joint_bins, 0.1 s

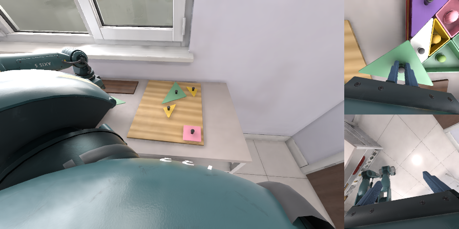R joints 50 92 -20 125 -71 113 -142, 288 -385 310, 0 0 -100, 0 -100 0, 110. L joints 81 116 -98 101 -89 74 -2, 208 612 102, 0 0 -100, -22 97 0, 17. Torso joints 343. Base. Head 40 50. Camera 89 49 527, 49 41 -77, 64 -77 0

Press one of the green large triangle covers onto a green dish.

128 129 127 128 128 127 128 255 129 128 126 116 130 128 123 1 129 128 128 128 128 128
